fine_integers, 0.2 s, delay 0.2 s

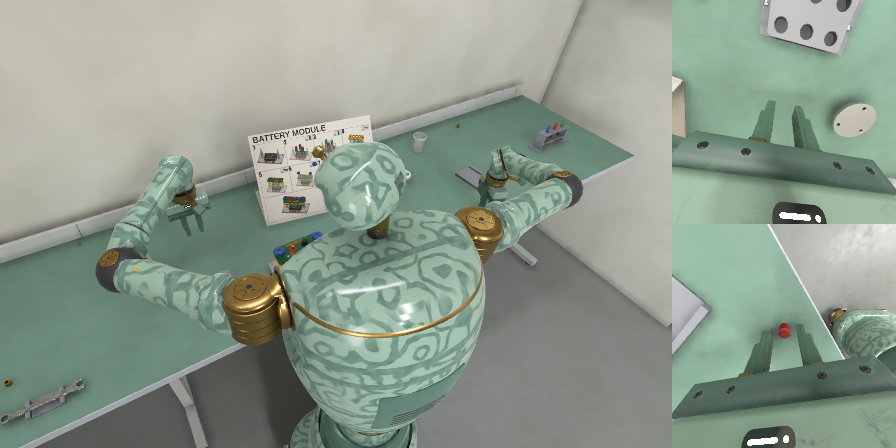R 382 -626 22, 0 0 -100, -97 25 0, 34. L 530 321 142, 0 0 -100, -12 99 0, 25. Base. Camera -353 273 966, 65 -29 -71, -39 -92 2
38178,-62595,2236,19170,-24856,11,3367,53028,32080,14185,1847,-31343,-43,2504,0,0,0

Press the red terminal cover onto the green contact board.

38104,-62583,1884,19173,-24877,52,3367,53034,32088,14173,1850,-31340,-41,2504,0,3,-1
